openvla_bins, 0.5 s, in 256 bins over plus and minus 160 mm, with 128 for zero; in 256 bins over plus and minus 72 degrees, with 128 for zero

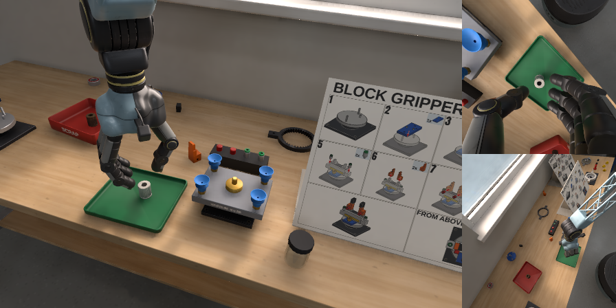R -182 25 584, -6 79 62, -91 21 -36, 37, tips 0 -32 176, 30 29 178, 0 29 178, -30 29 178. Camera 473, 6 -79 -61

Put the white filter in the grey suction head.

129 131 130 128 128 128 64 128 128 128 128 128 128 128 128 128 128 128 128
